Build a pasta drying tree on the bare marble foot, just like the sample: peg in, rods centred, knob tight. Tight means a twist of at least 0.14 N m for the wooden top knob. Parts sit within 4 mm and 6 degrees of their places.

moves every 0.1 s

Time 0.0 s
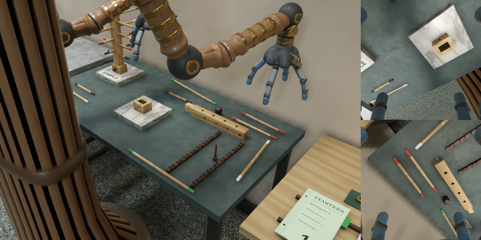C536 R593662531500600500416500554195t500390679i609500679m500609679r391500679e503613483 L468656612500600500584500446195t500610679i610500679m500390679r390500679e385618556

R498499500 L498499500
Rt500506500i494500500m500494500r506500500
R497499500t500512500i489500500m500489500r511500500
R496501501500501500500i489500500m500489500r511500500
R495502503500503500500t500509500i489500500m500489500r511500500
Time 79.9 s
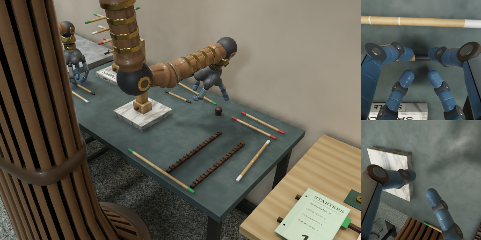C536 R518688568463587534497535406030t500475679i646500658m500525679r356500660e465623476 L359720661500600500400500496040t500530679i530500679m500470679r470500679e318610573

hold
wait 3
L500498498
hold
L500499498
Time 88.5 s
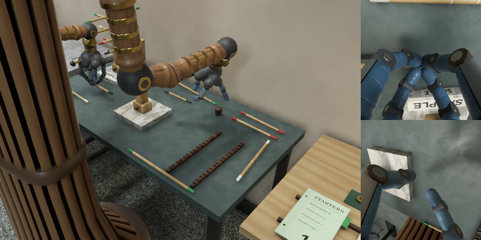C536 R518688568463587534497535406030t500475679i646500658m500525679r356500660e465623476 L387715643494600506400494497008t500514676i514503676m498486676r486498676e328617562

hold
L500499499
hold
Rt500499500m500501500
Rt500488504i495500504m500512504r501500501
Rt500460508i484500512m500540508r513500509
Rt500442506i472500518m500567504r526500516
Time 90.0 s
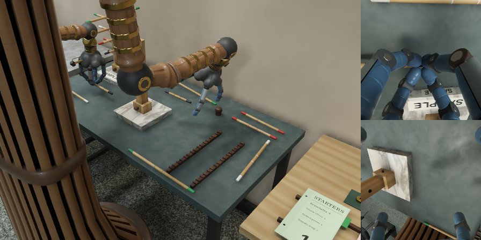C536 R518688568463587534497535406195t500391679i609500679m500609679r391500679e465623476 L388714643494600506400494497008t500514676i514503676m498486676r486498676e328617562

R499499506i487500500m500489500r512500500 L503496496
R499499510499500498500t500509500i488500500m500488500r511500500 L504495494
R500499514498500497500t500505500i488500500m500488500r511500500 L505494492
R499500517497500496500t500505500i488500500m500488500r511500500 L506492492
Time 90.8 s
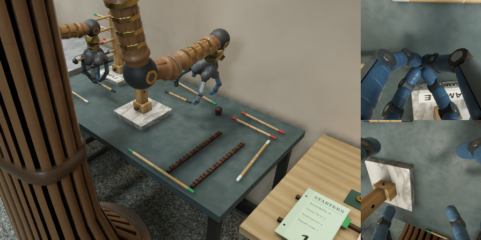C536 R518689581471592527500528404149t500412679i580500679m500581679r418500679e469622484 L393709638494600506400494497008t500514676i514503676m498486676r486498676e328617559

R499501517496500495500t500509500i488500500m500488500r511500500 L509491490
R498503517497500495500t500509500i488500500m500488500r512500500 L509491490
R499504517497500496500t500509500i488500500m500488500r512500500 L510491490
R499504517496500496500t500509500i488500500m500488500r512500500 L511491490
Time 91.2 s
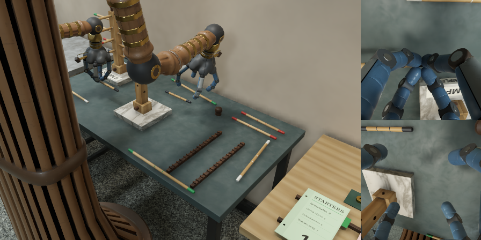C536 R518691589476595521502522402124t500423679i566500679m500567679r431500679e471621491 L398705634494600506400494497008t500514676i514503676m498486676r486498676e328618558

R499503518497500495500t500509500i488500500m500488500r512500500 L511492490
R497505517497500495500t500511500i488500500m500488500r512500500 L511492490
R496505516496500495500t500512500i488500500m500488500r512500500 L510492490
R496505516496500494500t500512500i488500500m500488500r513500500 L510491490
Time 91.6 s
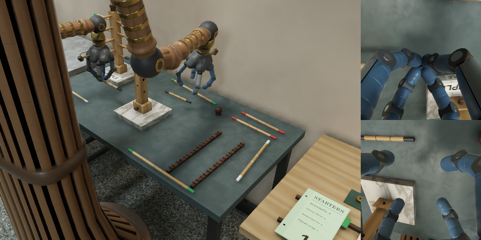C536 R517693597483597515503516401097t500436679i552500679m500553679r445500679e473619498 L403702630494600506400494497008t500514676i514503676m498486676r486498676e330618557

R497506516496500494500t500512500i488500500m500488500r513500500 L510492490
R496508515496499495500t500512500i488500500m500488500r513500500 L510492490
R496508515496500495500t500512500i488500500m500488500r513500500 L511492491
R497509514496500495500t500512500i488500500m500488500r513500500 L512493491
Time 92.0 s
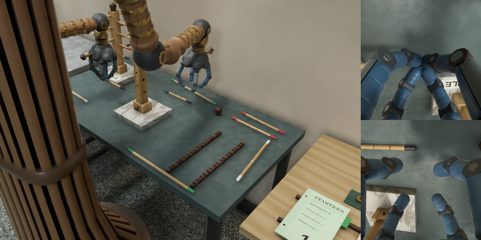C536 R516697604491599508504508400069t500451679i538500679m500539679r460500679e475616506 L407698626494600506400494497008t500514676i514503676m498486676r486498676e331619556

R496510514496500495500t500512500i495500500m500495500r506500500 L513493490
R496511513497500495500t500512500i495500500m500494500r506500500 L513493490
R496512512497500495500t500512500 L512493491e509502500
R496512511498500496500t500502499i493500498m500493498r508500498 L513494491e510502500
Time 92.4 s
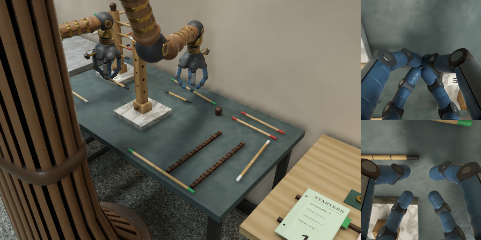C536 R515703610498600502505502400046t500465679i531500679m500531679r468500680e476613514 L413696623494600506400494497008t500514676i514503676m498486676r486498676e334620555

R495513511499500498500t500502500i499500500m500499500r502500500 L513494492
R495514508499500499500t500502499i498500499m500498499r502500499 L513495492
R496514507t500507499i495500498m500494498r505500498 L512496493
R496514506t500501500i501500500m500501500r499500500 L511496494
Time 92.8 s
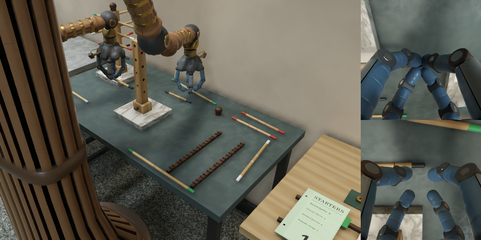C536 R513709614500600499505499400039t500469678i528500678m500528678r472500678e477609521 L418694620494600505400494497008t500514676i514503676m498486676r486498676e338621554

R496511505t500501500i499500500m500499500r501500500 L509497495
R496509503t500499501i504500501m500504501r496500501 L507498496
R497505502m500503501 L504498497
R498503500i502500501 L503498497
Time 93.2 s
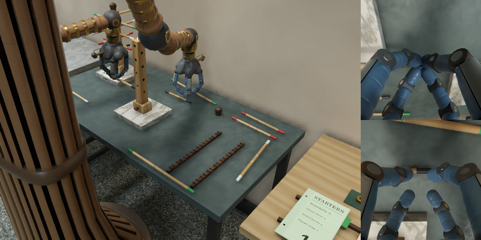C536 R511714617500600500505500400039t500470679i529500678m500529678r471500679e478607525 L422693619494600505400494497008t500514676i514503676m498486676r486498676e342621553

hold
hold
hold
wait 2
R501499498
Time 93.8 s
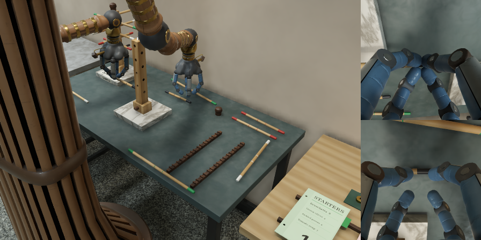C536 R511714617500600500505500400040t500470679i530500679m500530679r470500679e478607525 L422693618494600505400494497008t500514676i514503676m498486676r486498676e342622553

hold
hold
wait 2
L500499498
L501499497501499500500
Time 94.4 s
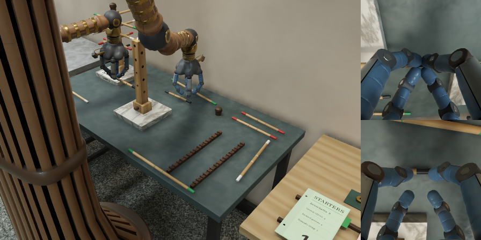C536 R512714617500600500505500400040t500470679i530500679m500530679r470500679e478607524 L422693618494600506400494496008t500514676i514503676m498486676r486498676e342622553

L502499497
L503499496
L503499496
L503499496500499500500
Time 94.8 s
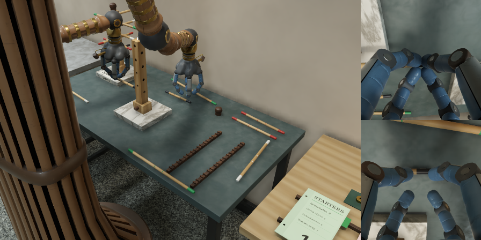C536 R512714616500600500505500400040t500470679i530500679m500530679r470500679e478607524 L424693617494600506400494495008t500514676i514503676m498486676r486498676e343622552

L503500496
L503500496
L503499495
L503499495
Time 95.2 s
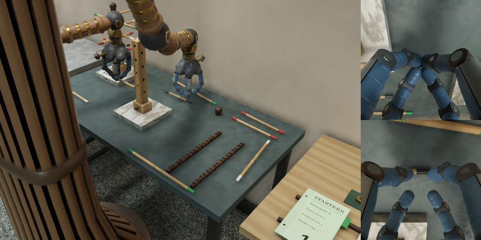C536 R512714617500600500505500400040t500470679i530500679m500530679r470500679e478607524 L425693616494600506400494495008t500514676i514503676m498486676r486498676e344622552

L503499495
L503499495
L503499495
L504499496
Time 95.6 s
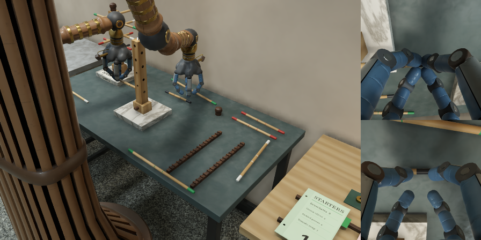C536 R512714617500600500505500400040t500470679i530500679m500530679r470500679e478607524 L427693614493600506400494495008t500514676i514503676m498486676r486498676e344622551

L504499496
L504500496
L504500496
L503500495
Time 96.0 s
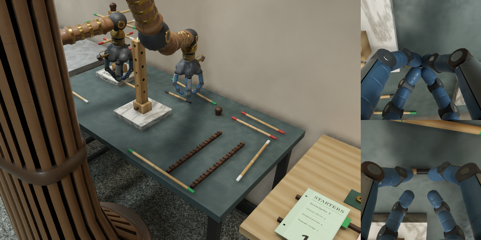C536 R512714616500600500505500400040t500470679i530500679m500530679r470500679e478607524 L429693613494600506400494495008t500514676i514503676m498486676r486498676e346622550

L502499495
L503499495
L503499495
L503499495
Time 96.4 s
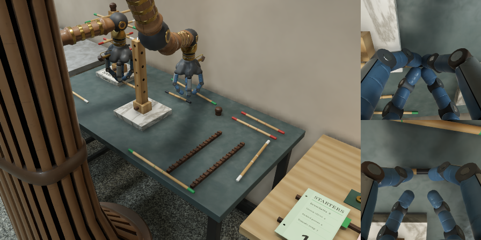C536 R512714616500600500505500400040t500470679i530500679m500530679r470500679e478607524 L430693611493600506400494495008t500514676i514503676m498486676r486498676e347622550

L504499496
L504499496
L503499495e509501492
L503499495e509502492
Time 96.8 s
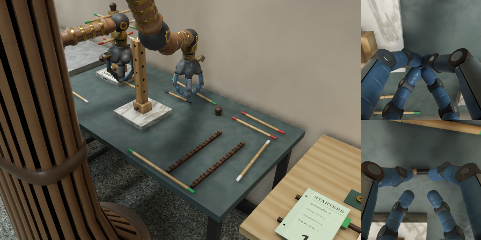C536 R512714617500600500505500400040t500470679i530500679m500530679r470500679e478607524 L432693610494600506400494495008t500514676i514503676m498486676r486498676e348623549

L503499496e509501494
L503500496e508501496
L504500496
L504500496
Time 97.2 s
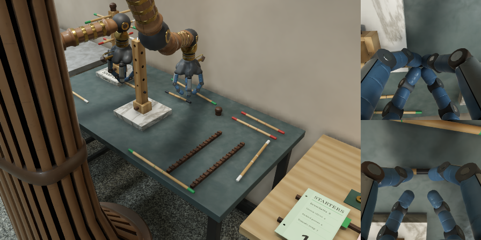C536 R512714616500600500505500400040t500470679i530500679m500530679r470500679e478607524 L433693608494600506400494495008t500514676i514503676m498486676r486498676e350623547

L503499496
L503499495
L503499495
L503499496
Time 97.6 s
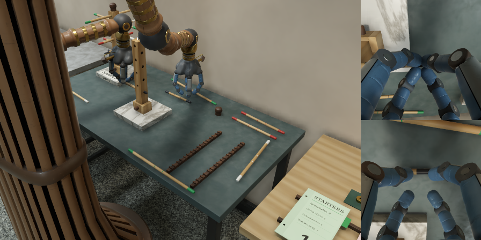C536 R512714616500600500505500400040t500470679i530500679m500530679r470500679e478607524 L435693607493600506400494495008t500514676i514503676m498486676r486498676e351623547

L502499497
hold
L499499498
hold
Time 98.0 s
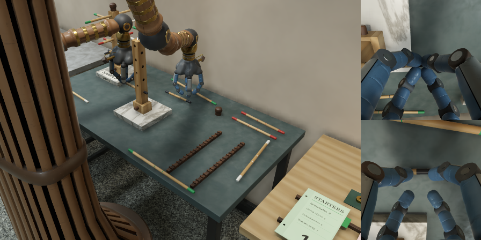C536 R512714616500600500505500400040t500470679i530500679m500530679r470500679e478607524 L435693606493600506400494495008t500514676i514503676m498486676r486498676e351623547

hold
hold
Lt500497498i492497496m502508496r508502496
Lt500501500i499497499m502501499r502502499
Lt500506502i506497502m502494502r494502502
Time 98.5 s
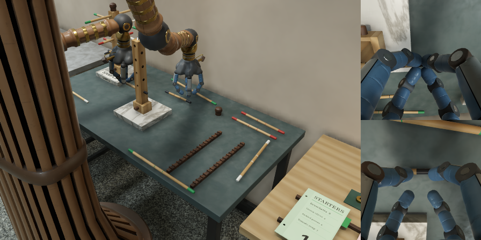C536 R512714616500600500505500400040t500470679i530500679m500530679r470500679e478607524 L435693606493600506400494495009t500515676i514503676m498486676r486498676e351623547

Lt500508503i509497503m502491503r492502503
Lt500507503i509497503r491502503
Li505499501r495500501
Lt500501500
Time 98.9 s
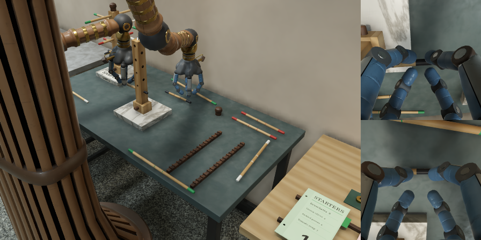C536 R512714616500600500505500400040t500470679i530500679m500530679r470500679e478607524 L435693606494600506400494495024t500522679i523500679m500478679r478500679e351623547

L499499500499500499500
L497499501497500497500
L495499502495500494500
L494498503493500492500
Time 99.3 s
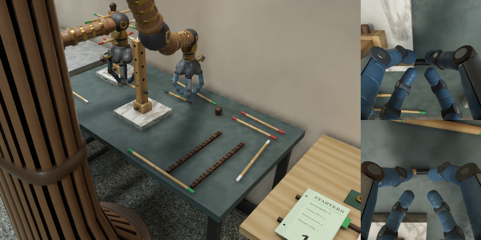C536 R512714616500600500505500400040t500470679i530500679m500530679r470500679e478607524 L434693607500600500400500495025t500522679i523500679m500478679r477500679e349623547

L493497504492500491500
L493498504492500490500
L493498504491500490500
L493498503491501490500e494499502
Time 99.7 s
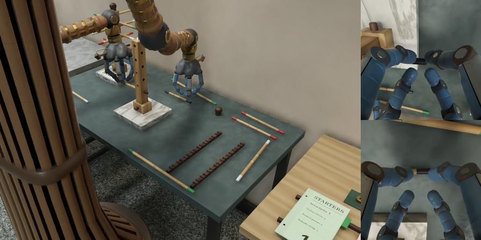C536 R511714617500600500505500400040t500470679i530500679m500530679r470500679e478607524 L432692609514598487401513494025t500522679i523500679m500478679r477500679e344622548

L493499502491501490500
L492499502491500490500i499500500
L493499501491499490500
L493500500491500490500
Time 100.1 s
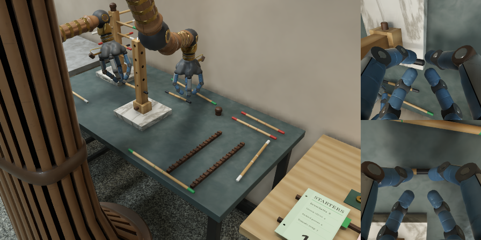C536 R511714617500600500505500400040t500470679i530500679m500530679r470500679e478607524 L430692610528592474404527492025t500522679i522500679m500478679r477500679e341622549

L494501499491500490500
L495501498492500490500
L495501498492500490500
L495501498493500492500
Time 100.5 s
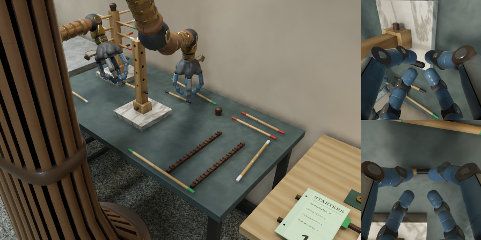C536 R511714617500600500505500400040t500470679i530500679m500530679r470500679e478607524 L428692609541583463409539487025t500522679i522500679m500478679r477500679e342622548

L497501496494500494500
L499501495496500496500
L501500494498500498500
L503499494
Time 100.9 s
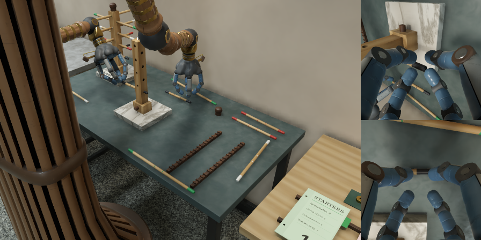C536 R512714617500600500505500400040t500470679i530500679m500530679r470500679e478607524 L428693608545579458411543485025t500522679i522500679m500478679r477500679e344623547

L504499494
L504500494
L504500494
L504499494
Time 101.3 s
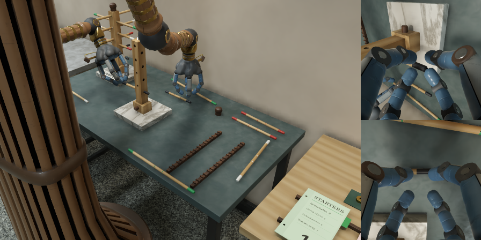C536 R511714617500600500505500400040t500470679i530500679m500530679r470500679e478607524 L430693606545579458411543485025t500522679i522500679m500478679r477500679e343623547

L504498495
L504499495
L504499494
L504499494
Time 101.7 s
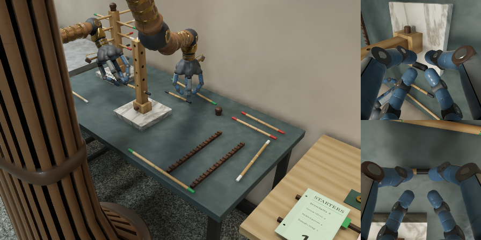C536 R512714617500600500505500400040t500470679i530500679m500530679r470500679e478607524 L432693604545579459411543485025t500522679i522500679m500478679r477500679e343622547

L504499494
L504499495
L504499495r501500500
L504499495
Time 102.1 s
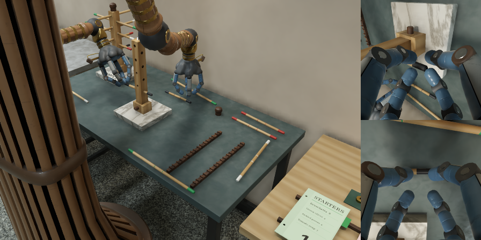C536 R511714617500600500505500400040t500470679i530500679m500530679r470500679e478607524 L434693603545579458411543485025t500522679i522500679m500478679r477500679e342622547

L504499495
L504499495
L504499495
L504499495
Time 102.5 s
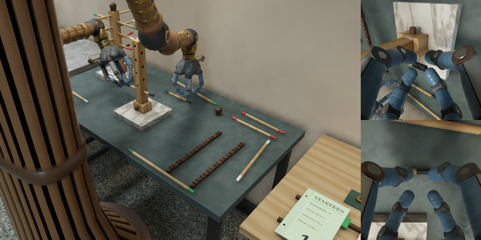C536 R511714617500600500505500400040t500470679i530500679m500530679r470500679e478607524 L435693601545579458411543485025t500522679i522500679m500478679r478500679e342622547

L505499495
L504499496
L503499496
L502499496
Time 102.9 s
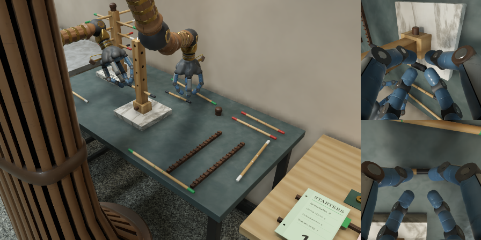C536 R512714617500600500505500400040t500470679i530500679m500530679r470500679e478607524 L437692600545579458411543485025t500522679i522500679m500478679r478500679e342622546

L501499496
hold
hold
L500499499
hold
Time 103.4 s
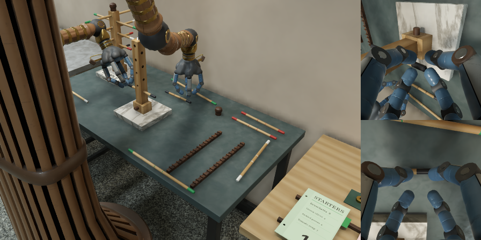C536 R511714617500600500505500400040t500470679i530500679m500530679r470500679e478607524 L437692599545579458411543485025t500522679i522500679m500478679r478500679e342622546

hold
R500500499t500505500i495500500m500495500r505500500
R500502499
R500504498t500505500i495500500m500495500
R500506498t500501499i498500499m500498499r502500499
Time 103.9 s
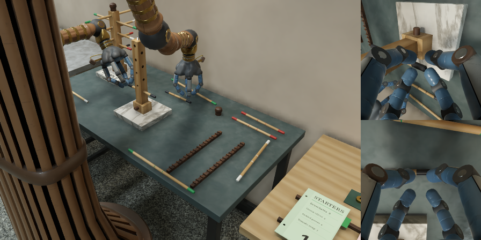C536 R511716616500600500505500400031t500475679i525500679m500525679r474500679e478606525 L437692599545579458411543485025t500522679i522500679m500478679r478500679e342622546

R501507499t500504498i494500497m500494497r506500497
R501508499t500502500i498500500m500498500r502500500
R501509500t500502499i497500499m500497499r503500499
R500510499t500504498i493500497m500494497r506500497
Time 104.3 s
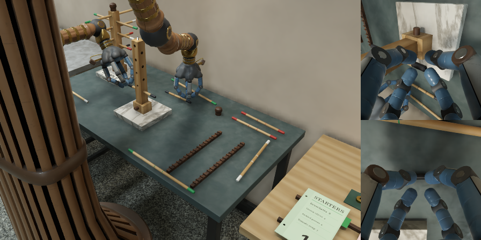C536 R512720617500600500505500400025t500477678i522500678m500522678r477500678e479604528 L437692599545579459411543485025t500522679i522500679m500478679r478500679e342622546

R500509499t500500501i501500501m500500501r500500501
R500508499t500501500i498500499m500499499r501500499
R500507499t500503499i495500498m500495498r505500498
R500505498t500499501i503500502m500502502r498500502
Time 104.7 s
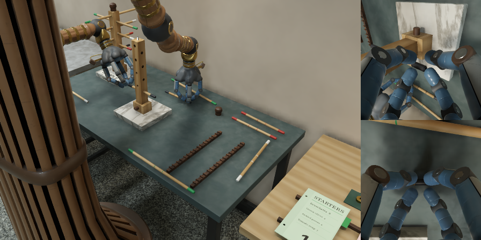C536 R512724617500600500505500400020t500479677i519500677m500519676r480500676e481601532 L437692599545579458411543485025t500522679i522500679m500478679r478500679e342622546

R500503499i504500502
R500502498m500505503r495500503
R500501499
R500501498
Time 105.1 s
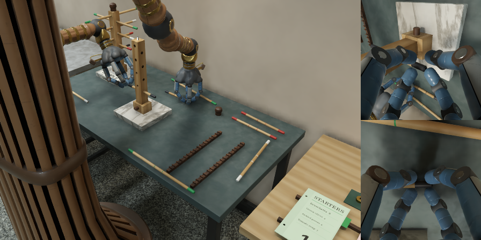C536 R512726617500600500505500400025t500478679i522500679m500522679r478500679e481600533 L437692599545579458411543485025t500522679i522500679m500478679r478500679e342622546

hold
R500501498m500501500
hold
hold
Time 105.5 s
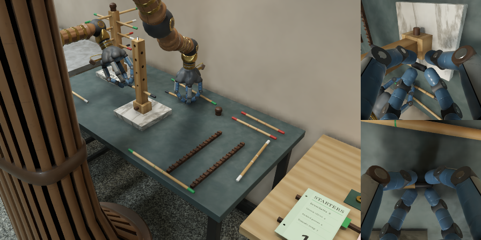C536 R512726617500600500505500400025t500478678i522500678m500522678r478500679e481599534 L437692599545579458411543485025t500522679i522500679m500478679r478500679e342622546

Rt500502500i498500500m500498500r502500500
Rt500504500i492500500m500492500r508500500
R500500497i490500500m500490500r509500500
Rt500504500i496500500m500496500r505500500
Rt500502499i498500498m500498498r502500498
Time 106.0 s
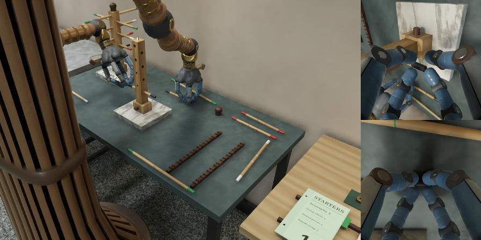C536 R512725617500600500505500400016t500481679i518499680m499517680r483501680e481600533 L437692599545579458411543485025t500522679i522500679m500478679r478500679e342622546

R499501498t500505497i494501495m501494495r506499495
R499500498t500504497
hold
Ri496502498m502496498r504497498
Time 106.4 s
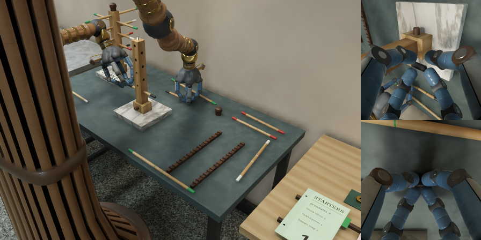C536 R512726617500600500505500400014t500483678i516499677m499516677r484502677e481600534 L437692599545579458411543485025t500522679i522500679m500478679r478500679e342622546

R499500498
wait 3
Ri496503498m503496498r503496498
hold
hold
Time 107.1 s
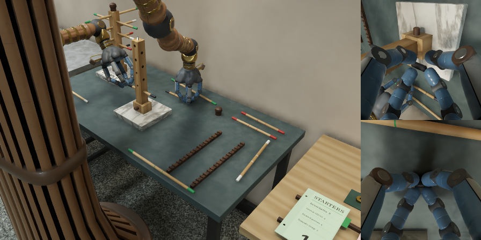C536 R512726617500600500505500400014t500483678i516499677m499516677r484501677e481600534 L437692599545579458411543485025t500522679i522500679m500478679r478500679e342622546

R499499498i496504498m504497498r503495499
R499497498
R500495498
R500494498
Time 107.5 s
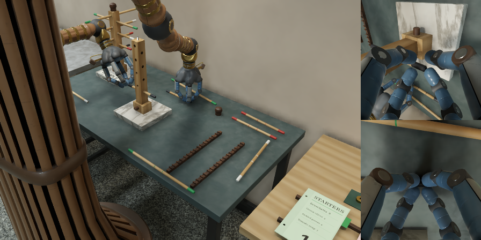C536 R512725617500600500505500400012t500484677i516500677m500516677r484499677e481601533 L437692599545579458411543485025t500522679i522500679m500478679r478500679e342622546

R500493498i494500497m500494497r506500497
R499492498t500503499i493500497m500493497
R499492498t500504498i492500496m500492496r508501496
R500493498i492501496m501492496r508500496
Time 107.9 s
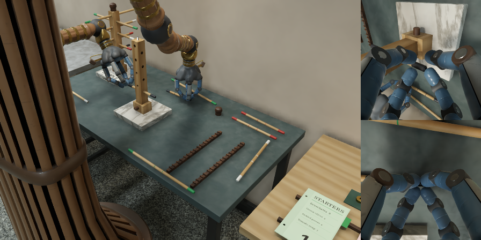C536 R512722617500600500505500400010t500485677i514498677m498514676r486501677e480603530 L437692599545579458411543485025t500522679i522500679m500478679r478500679e342622546

R500494498t500505497i491502495m502491495r509499495
R500495499t500505497i490502495m502490495r510499494
hold
Rt500505497
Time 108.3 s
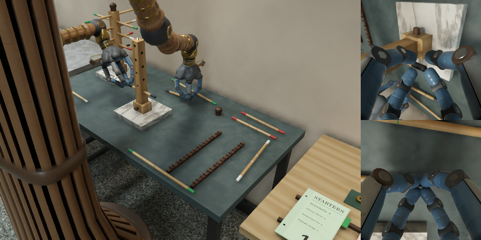C536 R512721617500600500505500400009t500485676i513497677m498513676r486501677e479604528 L437692599545579458411543485025t500522679i522500679m500478679r478500679e342622546

Ri491503494
hold
Rm502491494
hold
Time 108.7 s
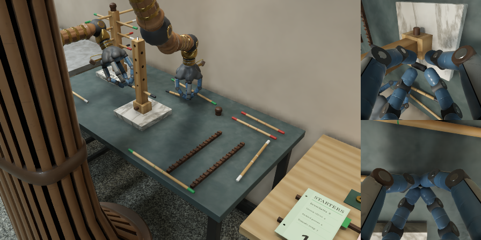C536 R512721617500600500505500400008t500485676i514497676m498513676r486502677e479604528 L437692599545579458411543485025t500522679i522500679m500478679r478500679e342622546

R500498498501500500500
R499496497502500501500
R498494495502500503500
R499492495503500503500
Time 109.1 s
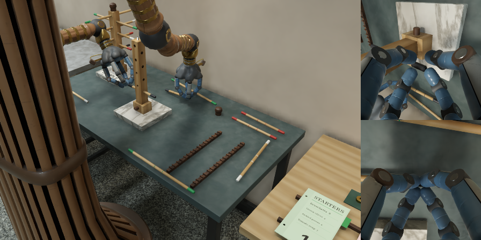C536 R511719616497600503505503400009t500485676i514497676m498513676r486502677e479606525 L437692599545579458411543485025t500522679i522500679m500478679r478500679e342622546

R499491496503500503500
R499492495503500503500
R500493497503500503500
R499496497
